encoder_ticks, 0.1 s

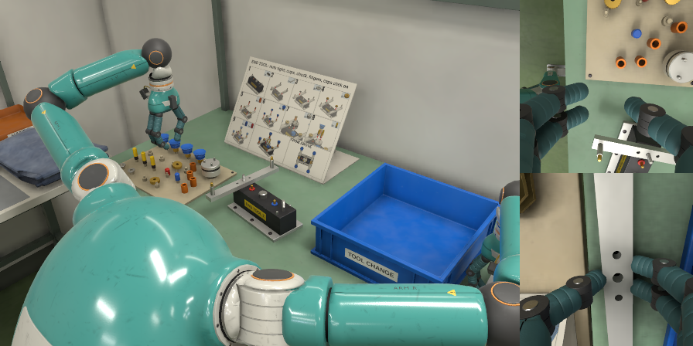R joints 93 84 -62 82 95 -91 -73, 556 -422 16, 0 0 -100, -8 100 0, 19, tips 0 -9 144, 12 28 146, -12 28 146. L joints 140 112 -86 118 -64 107 42, 366 389 183, 0 0 -100, 100 6 0, 31, tips 0 25 145, 12 -24 147, -12 -23 146. Torso joints 380. Camera -286 -602 774, 60 61 -52, 69 -72 -4
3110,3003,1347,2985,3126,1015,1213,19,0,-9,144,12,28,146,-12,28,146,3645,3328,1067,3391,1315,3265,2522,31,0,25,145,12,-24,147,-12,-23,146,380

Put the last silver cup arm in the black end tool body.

3126,3003,1354,2978,3129,992,1212,5,0,17,127,12,0,136,-12,4,138,3645,3328,1067,3392,1315,3265,2521,31,0,24,145,12,-23,146,-12,-23,146,380
